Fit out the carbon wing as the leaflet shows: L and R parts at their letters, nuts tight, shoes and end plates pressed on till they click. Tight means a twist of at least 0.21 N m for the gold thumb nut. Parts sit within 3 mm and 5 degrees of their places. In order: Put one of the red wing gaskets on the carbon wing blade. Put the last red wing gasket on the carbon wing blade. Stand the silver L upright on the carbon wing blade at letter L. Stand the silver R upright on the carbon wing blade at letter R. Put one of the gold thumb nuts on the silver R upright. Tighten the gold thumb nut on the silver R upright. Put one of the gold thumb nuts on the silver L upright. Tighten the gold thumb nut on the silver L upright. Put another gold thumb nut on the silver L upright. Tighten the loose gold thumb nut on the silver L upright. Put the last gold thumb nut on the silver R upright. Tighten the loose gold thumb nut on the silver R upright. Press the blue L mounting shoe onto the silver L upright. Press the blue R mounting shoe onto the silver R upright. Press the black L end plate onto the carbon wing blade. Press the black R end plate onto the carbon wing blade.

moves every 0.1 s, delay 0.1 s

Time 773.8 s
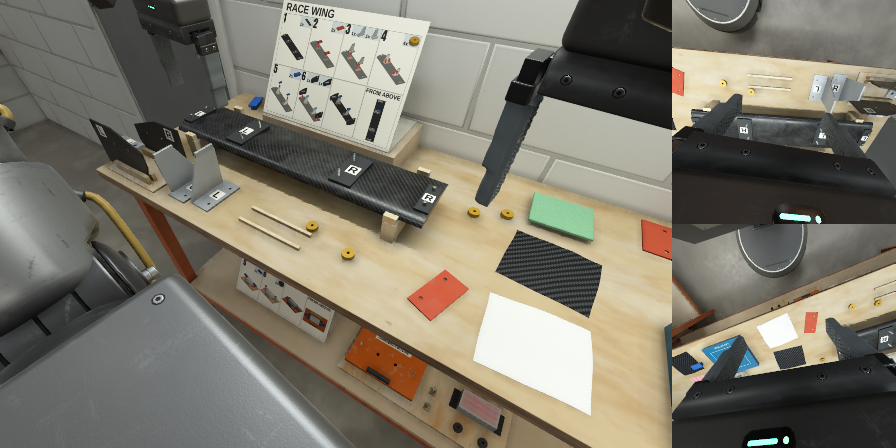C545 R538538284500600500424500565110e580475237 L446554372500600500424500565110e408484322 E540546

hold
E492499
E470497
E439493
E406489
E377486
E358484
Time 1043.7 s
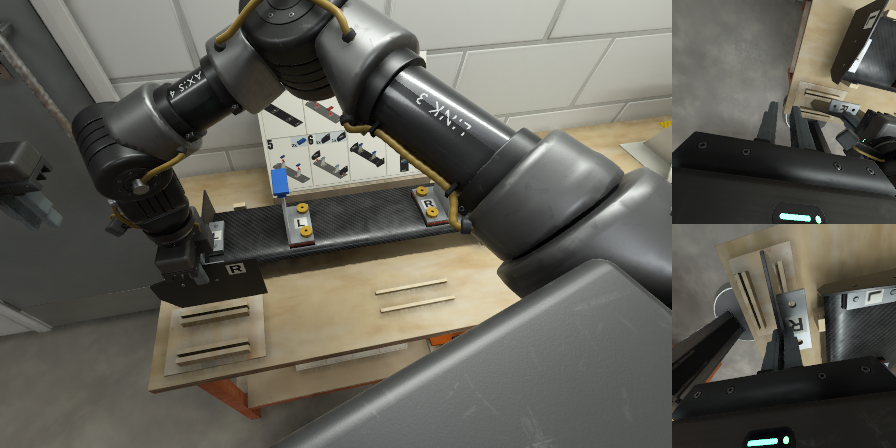C552 R428631312502600494468506595004e479532332 L379596309500600500595500531018e374511249 E465552

E385500
E412500
E447500
hold
hold
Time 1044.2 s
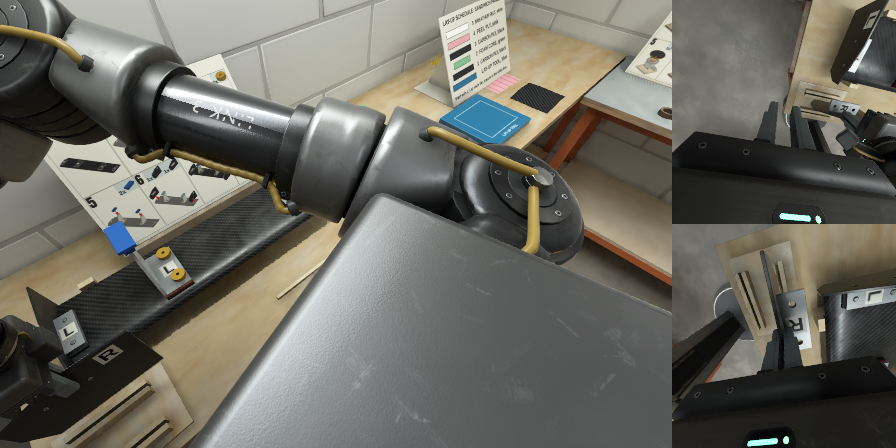C552 R400631273505600496431506572004e438532314 L357596251500600500573500568018e378511194 E440552

hold
hold
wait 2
R509491508500509500500
R519482516500520500500
R529472525500531500500e519481542
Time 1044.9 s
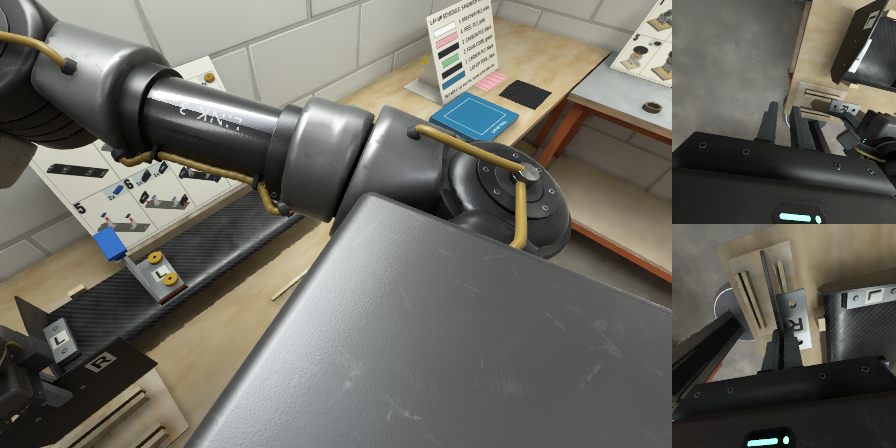C552 R402629275504600496436506576004e439531319 L357596249500600500572500569018e378511193 E440552

R536467530500537500500e525478547
R539464533501540500500e529477547
R539464533501540499500e532479546
R538464532501539499500e535478542
R538465532500538499500e538478539
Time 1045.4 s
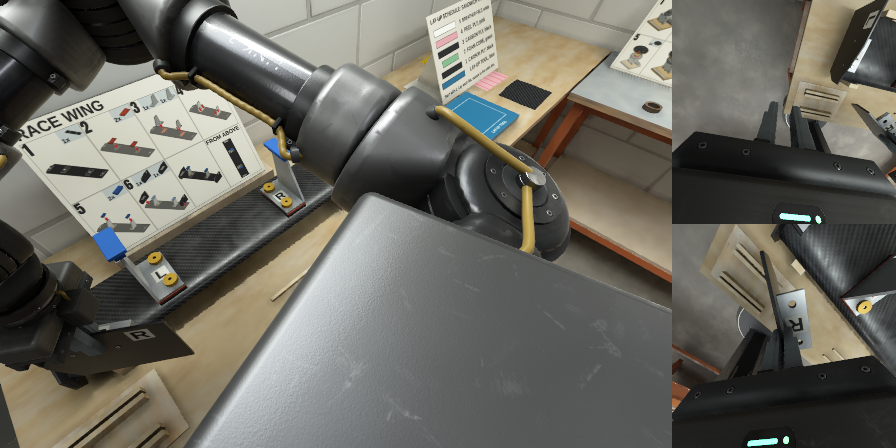C552 R419613289500600495494505600004e453520342 L357596249500600500572500569018e378511193 E440552

R536467535500537499500e541479537
R532470540500536499500e543480534
R525478547501534499500e545478530
R517484553501533499500e545483528
R511489557501532499500e543493528
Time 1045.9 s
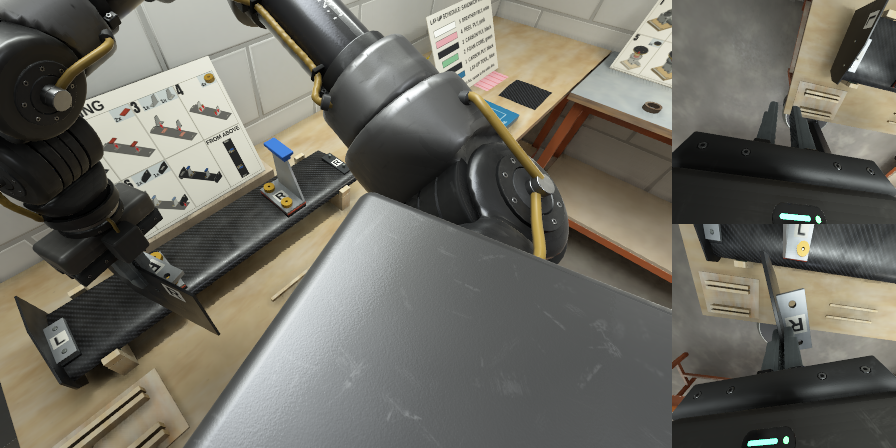C552 R434599309498600496553505585004e475510358 L357596249500600500572500569018e378511193 E440552

R508492559501531500500e541500526
R507494562501532500500e540495520
R507494562500532500500e537494516
R507493561500532499500
R507493560501532499500
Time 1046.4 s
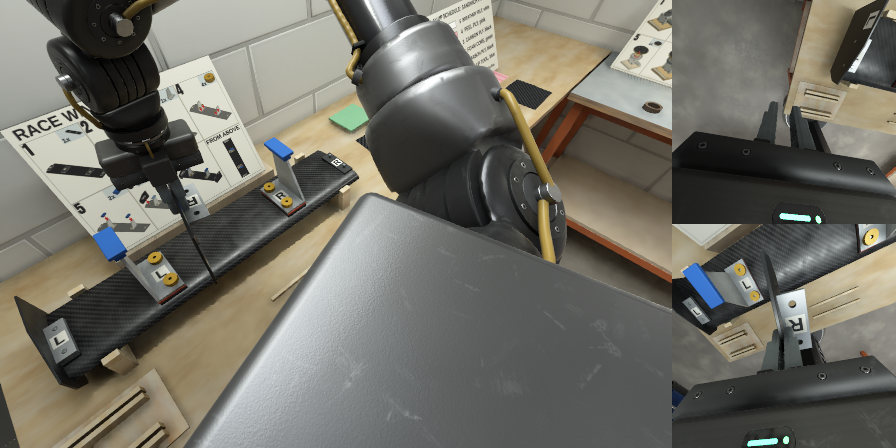C552 R438596339497600497590504544004e494510369 L357596249500600500572500569018e378511193 E440552

R507494560501532499500e525504511
R506494561501531500500e522497505
R506493561501530500500e517496503
R507492561501530500500e511500503
R507493561501529499500e506504504
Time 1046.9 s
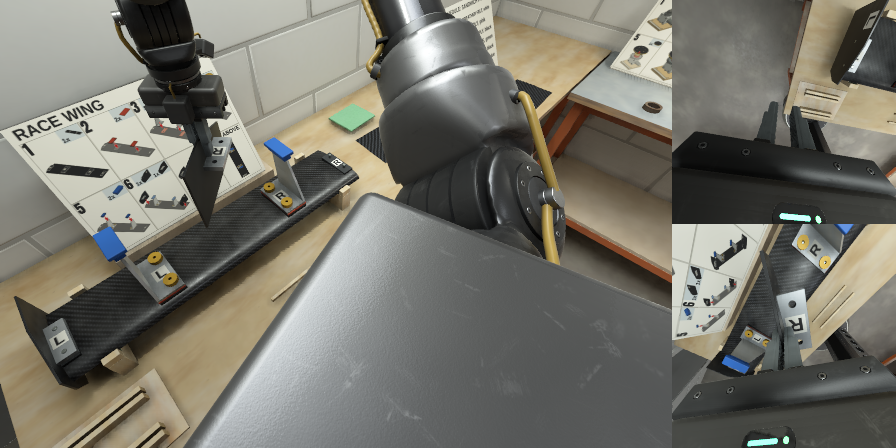C552 R442593369497600499600503492004e505510373 L357596249500600500572500569018e378511193 E440552

R507494561501528499500e501505503
R508496560501527499500e497505502
R512498558501527500500e496506502
R519503552501527500500
R528509545501528500500
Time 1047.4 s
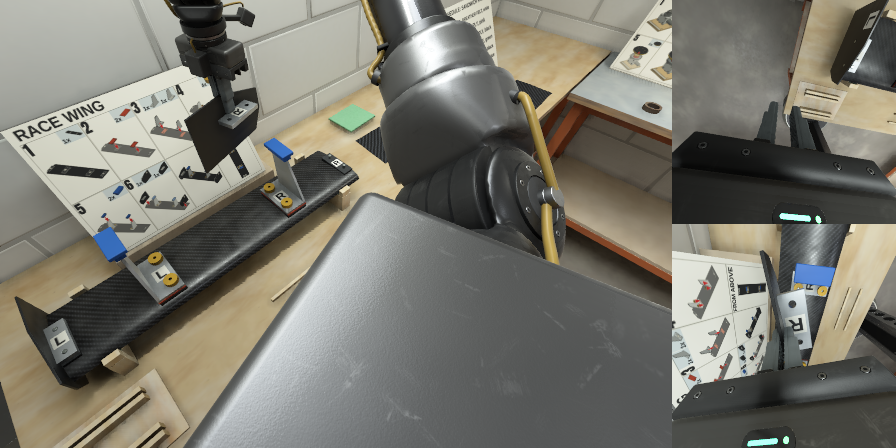C552 R447591398498600501585502447004e505513374 L357596249500600500572500569018e378511193 E440552

R538516539501530499500
R544521535500531499500
R546523532500532499500
R547524532500532500500
R546523531500532500500
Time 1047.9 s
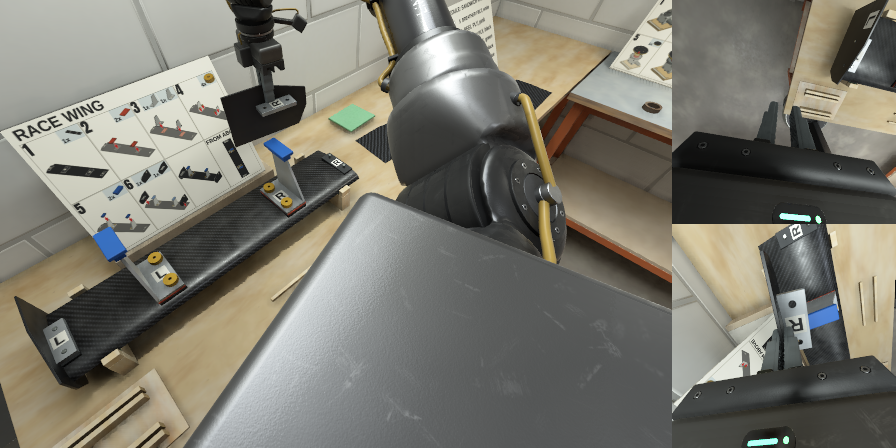C552 R466600417500600501546501411004e516523380 L357596249500600500572500569018e378511193 E440552

R547523531500532500500
R547523531500532499500
R547523531500530499500
R546524530500529499500
R546524527500528500500
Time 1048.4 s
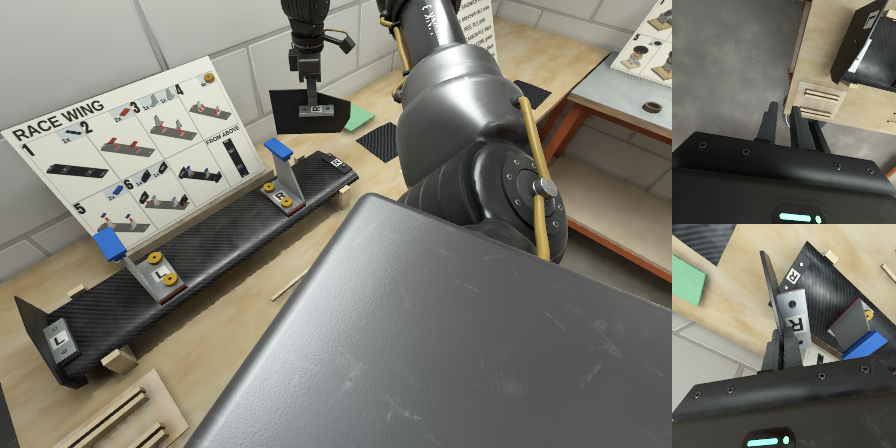C552 R490612433501600500493500400004e524534383 L357596249500600500572500569018e378511193 E440552

R547527517500527500500
R546530506500526500500
R535536495500528500500
R521539489500529500500
R505536487500526500500
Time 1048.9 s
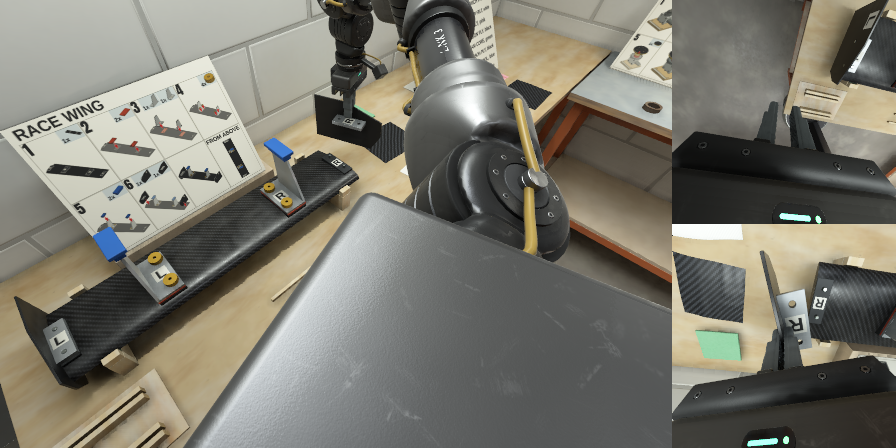C552 R510629437501600500447500415004e536545384 L357596249500600500572500569018e378511193 E440552

R495528489500521500500e506510500
R493515493500512500500
hold
hold
R501499499500500501500
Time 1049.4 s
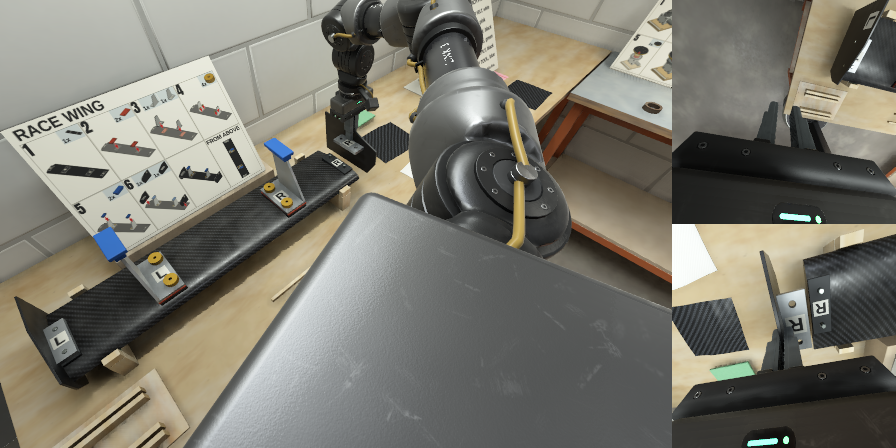C552 R510639434501600499428500430004e538548384 L357596249500600500572500569018e378511193 E440552

hold
hold
hold
hold
hold
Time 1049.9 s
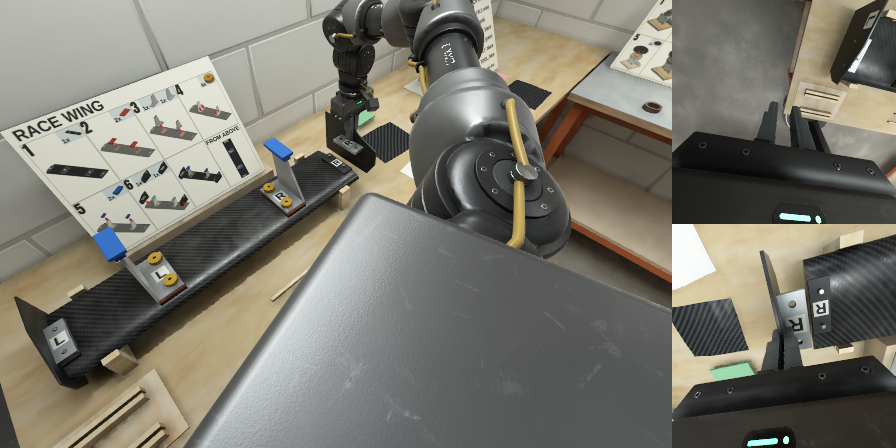C552 R510639434501600499428500430004e538548384 L357596249500600500572500569018e378511193 E440552

hold
hold
R493502494
R487505488
R483508483
R484508483
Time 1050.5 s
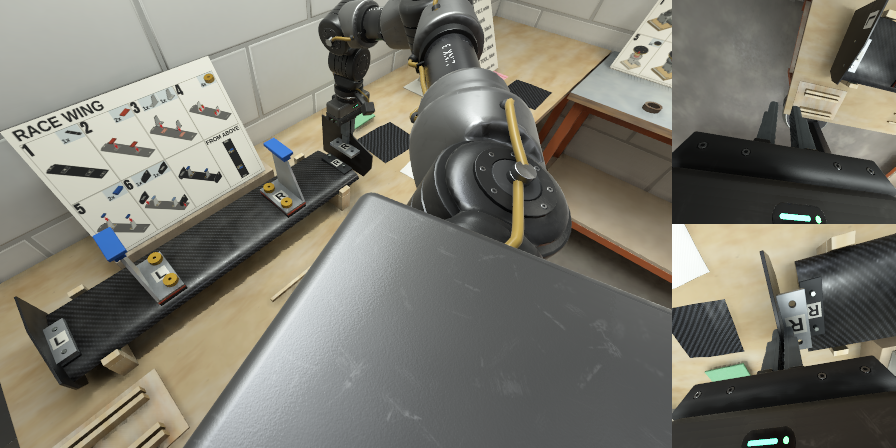C552 R506641430501600499428500430004e538548384 L357596249500600500572500569018e378511193 E440552

R487507487
R492507491
R496504496
hold
hold
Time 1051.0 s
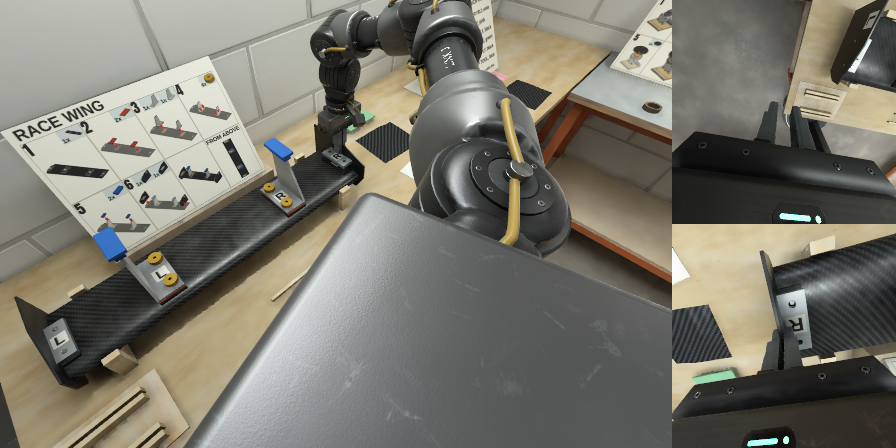C552 R502644426501600499428500430004e538549384 L357596249500600500572500569018e378511193 E440552

hold
hold
hold
R500499499
hold
R500498499
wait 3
R500500500
R500502500501501500500
R500504499
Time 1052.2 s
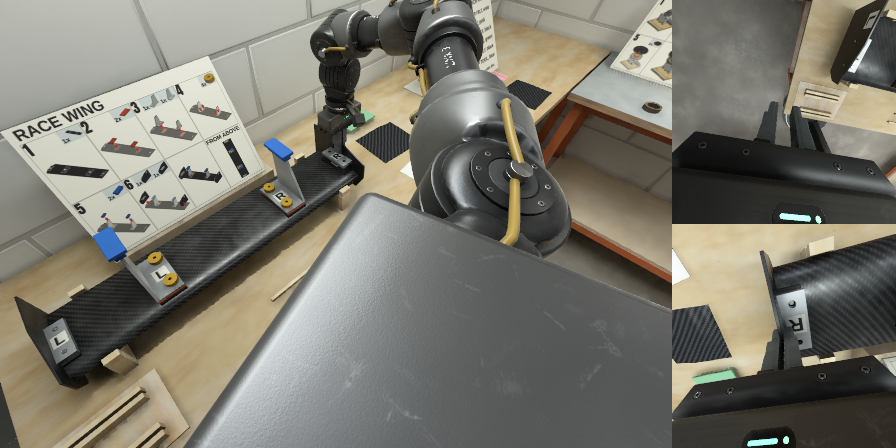C552 R502644426501600499428500430004e538550384 L357596249500600500572500569018e378511193 E440552

R501504499
R501504499
R500505499
R500505499
R500504499
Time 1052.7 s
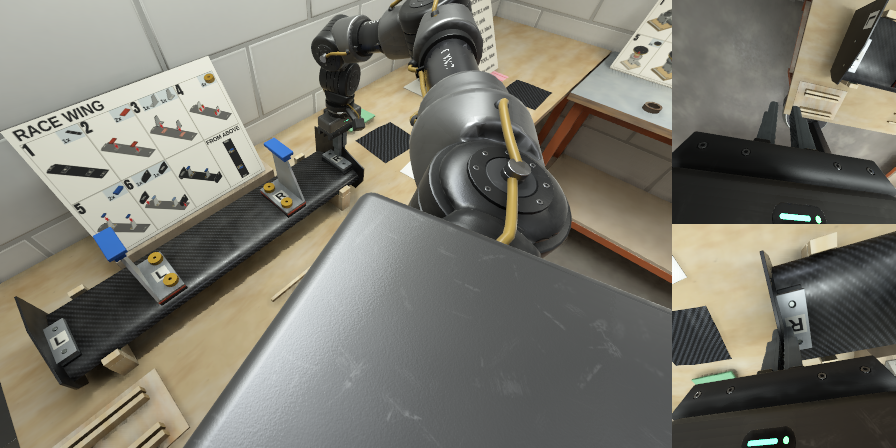C552 R502647426501600500428501431004e538551384 L357596249500600500572500569018e378511193 E440552

R500503499
hold
hold
hold
R500503499
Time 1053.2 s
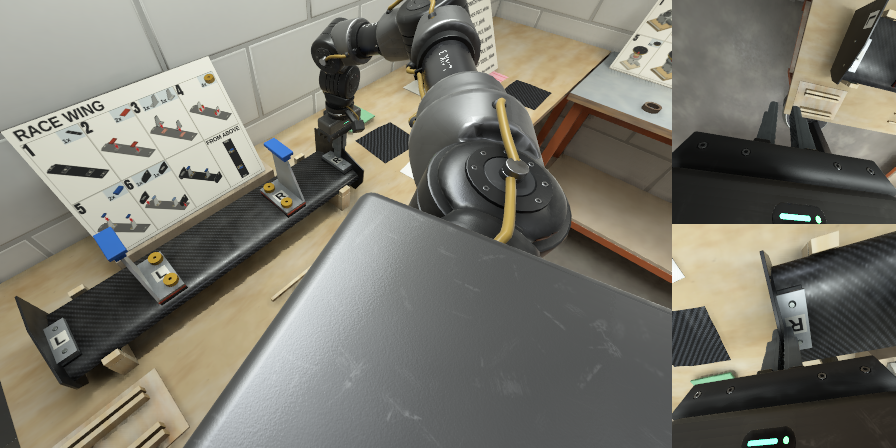C552 R502647426500600500428500431004e538551385 L357596249500600500572500569018e378511193 E440552

R500504499
R501505499
R501506499
hold
hold
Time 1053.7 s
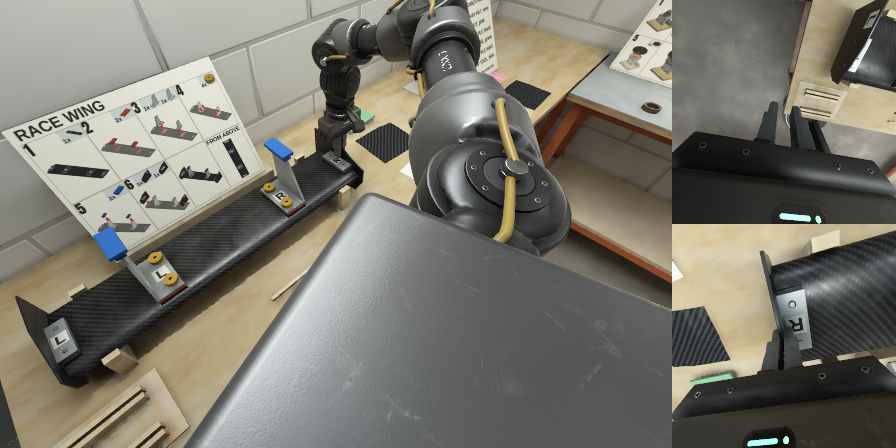C552 R502647427500600500428500431004e538551385 L357596249500600500572500569018e378511193 E440552

R500505499
R500503499
R500501499
R500499499
R500498499
R500497499
hold
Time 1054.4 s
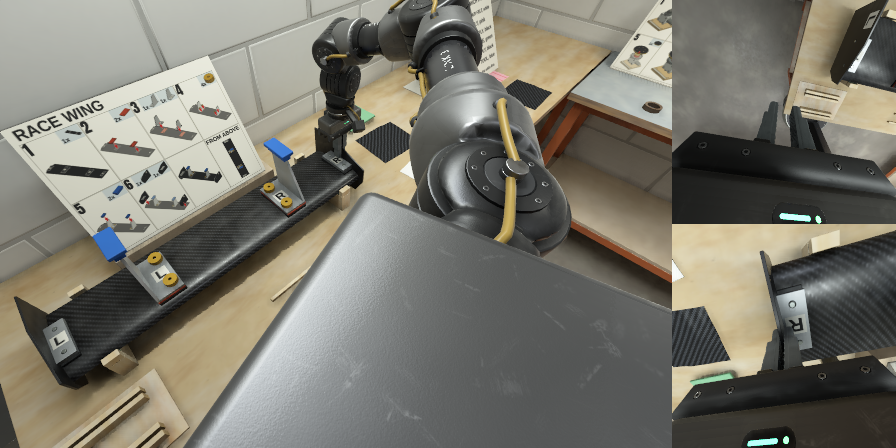C552 R502647426500600500428500431004e538551384 L357596249500600500572500569018e378511193 E440552

hold
hold
R500498499500500500500
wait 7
R500499499500500500515
R500499499500500500514
hold
hold
hold
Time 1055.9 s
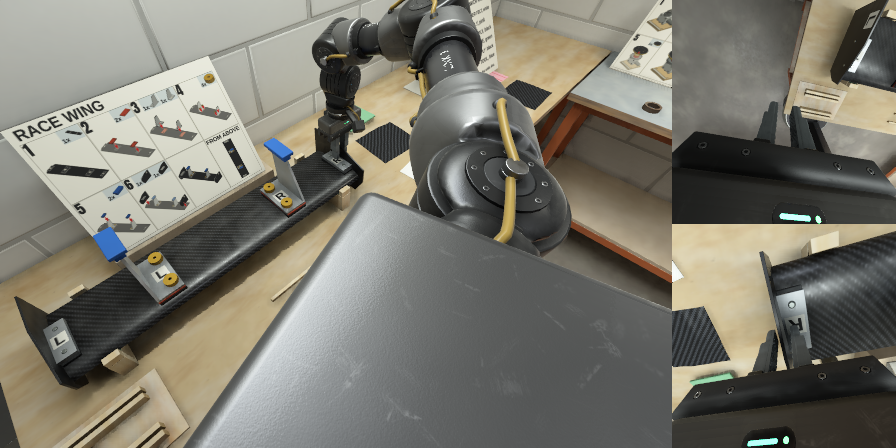C552 R502647426500600500428500431018e538551385 L357596249500600500572500569018e378511193 E440552

hold
R500498500 L500500500500500500514
R501491500500500499500
R500482500 L500500499500500500537
R500476499
R500474499 L500500499500500500527
R500475499
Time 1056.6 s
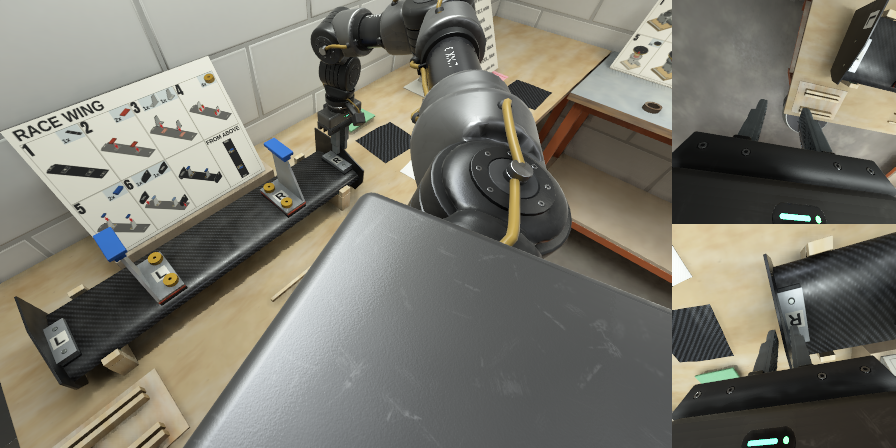C552 R502640426501600500428501431018e540548384 L357596249500600500572500569060e378511193 E440552

R500478497500500500507
R500484487
R501490474500500499514
R502493460
R503495450499500500509
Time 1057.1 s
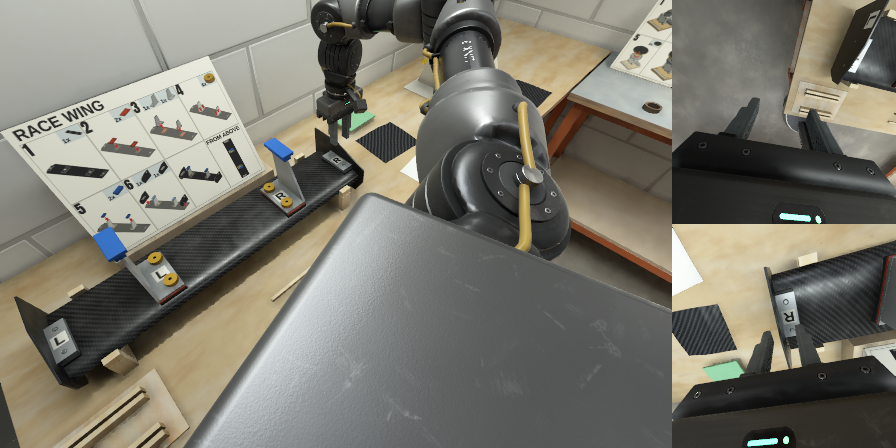C552 R502632419501600500428501431036e548546383 L357596249500600500572500569066e378511193 E440552

R503496445
R503498443499500500509
R502500443
R502500444499500500508
R503500444499500500500e511500496 Le500500500
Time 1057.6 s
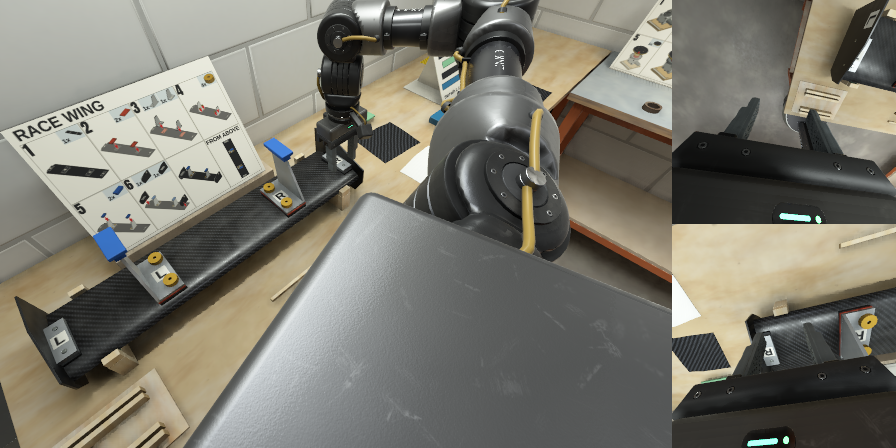C552 R503630393501600501428501431060e560549379 L357596249500600500572500569066e378511193 E440552

R502500447499500500504e506497498
R501500457
R502501469
R501501484
hold
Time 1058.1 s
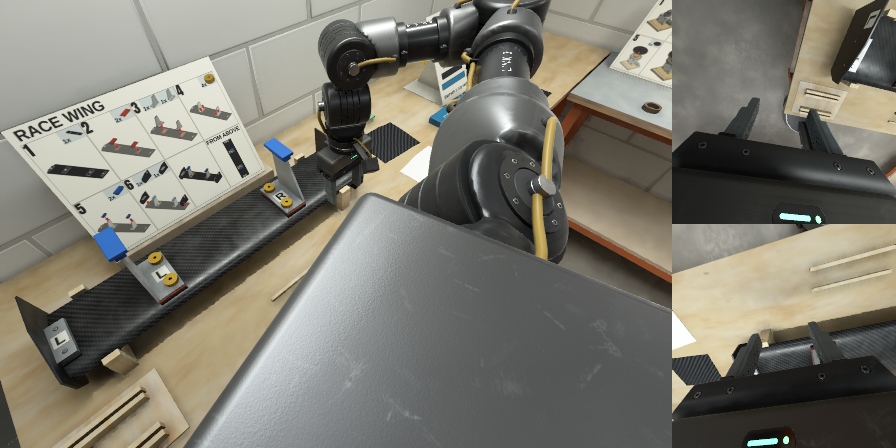C552 R504630372501600501428501431066e561549379 L357596249500600500572500569066e378511193 E440552

R500500499
hold
hold
hold
hold
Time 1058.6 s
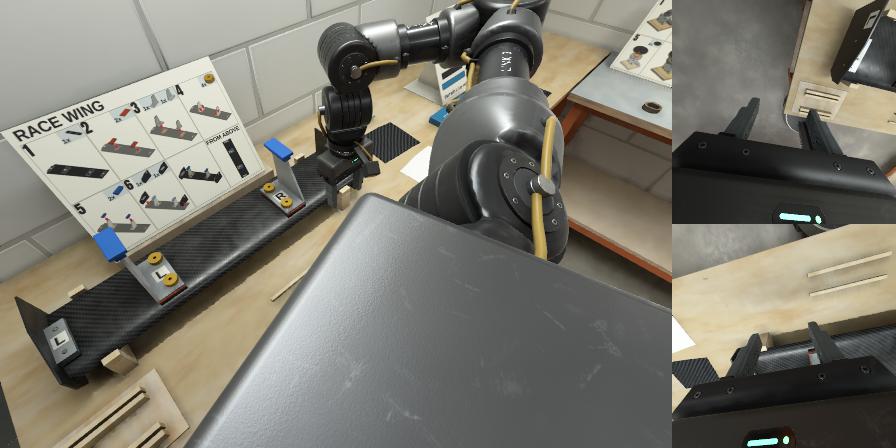C552 R504631371501600500428501431066e561549379 L357596249500600500572500569066e378511193 E440552

hold
hold
hold
hold
hold
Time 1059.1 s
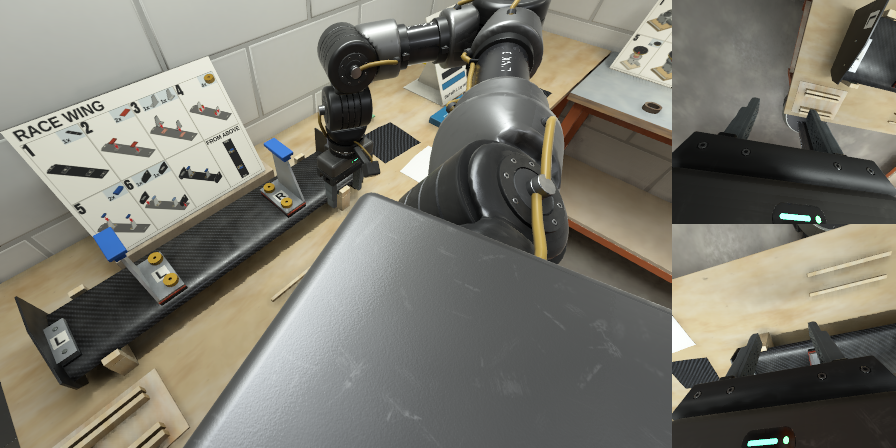C552 R504631371501600500428501431066e561549379 L357596249500600500572500569066e378511193 E440552

done
